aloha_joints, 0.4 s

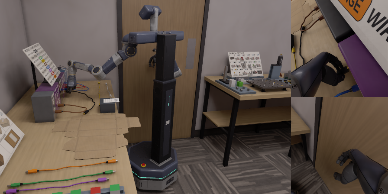R joints 95 30 -61 123 50 -96 4, 379 -331 172, 2 21 -98, 100 -9 0, 28, tips 15 25 124, 24 68 125, 6 69 125, -10 40 66, -21 39 60. L joints 64 57 -59 57 32 -97 138, 473 571 55, 45 -5 -89, 80 -43 42, 16, tips 14 -30 124, 23 -60 125, 6 -61 125, -10 -43 56, -22 -42 50. Torso joints 651. Base. Camera -1272 1283 667, 69 -64 -35, -67 -74 2
[1.113, 1.003, -1.026, 0.993, 0.554, -1.685, 2.400, 0.16, 0.014, -0.030, 0.124, 0.023, -0.060, 0.125, 0.006, -0.061, 0.125, -0.010, -0.043, 0.056, -0.022, -0.042, 0.050, 1.659, 0.527, -1.066, 2.149, 0.868, -1.668, 0.067, 0.30, 0.015, 0.025, 0.124, 0.024, 0.068, 0.125, 0.006, 0.069, 0.125, -0.010, 0.040, 0.066, -0.021, 0.039, 0.060, 0.651, 0.000, 0.000, 0.000]

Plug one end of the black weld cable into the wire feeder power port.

[1.096, 1.031, -1.037, 0.935, 0.582, -1.660, 2.386, 0.01, 0.016, -0.045, 0.120, 0.023, -0.054, 0.123, 0.005, -0.053, 0.122, -0.010, -0.043, 0.056, -0.021, -0.042, 0.051, 1.661, 0.523, -1.070, 2.148, 0.864, -1.666, 0.064, 0.30, 0.015, 0.026, 0.124, 0.024, 0.068, 0.125, 0.006, 0.068, 0.125, -0.010, 0.041, 0.065, -0.021, 0.039, 0.060, 0.653, 0.000, 0.000, 0.000]
